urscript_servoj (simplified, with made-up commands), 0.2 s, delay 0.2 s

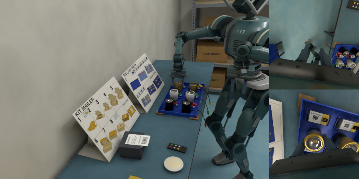R joints 66 49 -89 112 -111 80 -16, 394 -194 856, 0 0 -100, -99 16 0, 58. L joints 69 85 -56 132 -83 101 92, 310 335 1058, 0 0 -100, 70 -71 0, 39. Torso joints 436. Base. Camera 968 1135 1605, -16 -87 -47, -97 23 -10
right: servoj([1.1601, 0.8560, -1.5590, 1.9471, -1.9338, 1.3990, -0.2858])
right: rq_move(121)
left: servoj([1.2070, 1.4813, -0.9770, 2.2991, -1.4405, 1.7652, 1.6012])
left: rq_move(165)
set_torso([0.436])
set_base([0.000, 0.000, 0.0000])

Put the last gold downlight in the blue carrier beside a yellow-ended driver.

right: servoj([1.1567, 0.8559, -1.5603, 1.9458, -1.9384, 1.3952, -0.2858])
right: rq_move(134)
set_base([0.000, 0.000, -0.0003])
